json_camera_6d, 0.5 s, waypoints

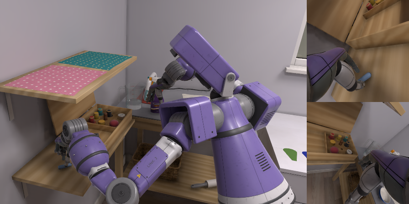R 9 12 1219, -6 92 40, -58 -35 73, 96, tips 15 -12 123, 21 106 124, 4 106 125, -13 107 122. L -358 237 1019, -23 93 28, 52 36 -77, 14, tips 15 -26 125, 15 -68 125, 6 -43 74, -10 -40 66. Base. Camera 676, 6 -92 -40
{"right": {"position": [0.009, 0.012, 1.219], "rotation": [-0.810, 0.188, -0.556, -0.584, -0.352, 0.732], "gripper": 0.096, "thumb": [0.015, -0.012, 0.123], "index": [0.021, 0.106, 0.124], "middle": [0.004, 0.106, 0.125], "ring": [-0.013, 0.107, 0.122]}, "left": {"position": [-0.358, 0.237, 1.019], "rotation": [0.822, 0.028, 0.569, 0.522, 0.364, -0.772], "gripper": 0.014, "thumb": [0.015, -0.026, 0.125], "index": [0.015, -0.068, 0.125], "middle": [0.006, -0.043, 0.074], "ring": [-0.010, -0.040, 0.066]}, "base": [0.000, 0.000, 0.000]}

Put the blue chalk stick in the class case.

{"right": {"position": [0.009, 0.012, 1.219], "rotation": [-0.810, 0.188, -0.556, -0.584, -0.352, 0.731], "gripper": 0.096, "thumb": [0.015, -0.012, 0.123], "index": [0.021, 0.106, 0.124], "middle": [0.004, 0.106, 0.125], "ring": [-0.013, 0.107, 0.122]}, "left": {"position": [-0.346, 0.242, 1.030], "rotation": [0.563, 0.534, 0.630, 0.518, 0.365, -0.773], "gripper": 0.014, "thumb": [0.015, -0.026, 0.125], "index": [0.015, -0.067, 0.125], "middle": [0.006, -0.043, 0.075], "ring": [-0.010, -0.040, 0.065]}, "base": [0.000, 0.000, 0.000]}
